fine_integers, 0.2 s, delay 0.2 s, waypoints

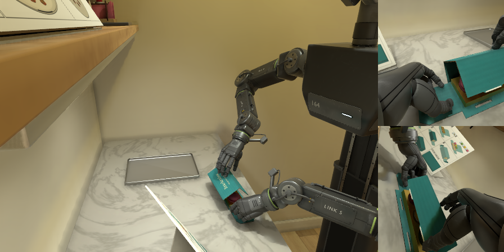R 363 -170 896, 25 6 -97, 78 58 23, 71, tips 13 -3 105, 17 81 105, 3 81 105, -10 82 103, -23 82 89. L 393 -37 831, -3 -58 -81, -100 7 -2, 15, tips 16 -21 103, 15 -62 104, 5 -37 61, -8 -34 54, -18 -33 49. Base. Camera 768 563 1408, -30 -88 -37, -94 33 -2
36263,-17021,89625,13416,26104,2438,7139,1273,-287,10487,1747,8102,10542,336,8122,10525,-1048,8226,10250,-2348,8210,8889,39321,-3653,83144,17925,-19338,5922,1541,1590,-2113,10307,1451,-6162,10441,536,-3668,6126,-799,-3395,5396,-1751,-3254,4922,0,0,0

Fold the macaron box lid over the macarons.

35066,-17448,87675,10398,26485,4445,7068,1279,-281,10489,1749,8002,10542,358,8062,10530,-1052,8241,10249,-2320,8195,8888,39109,-3694,82107,17911,-19387,5645,2205,1269,-1710,10401,1244,-6295,10529,538,-3671,6049,-802,-3400,5393,-1770,-3298,4880,-1,0,0
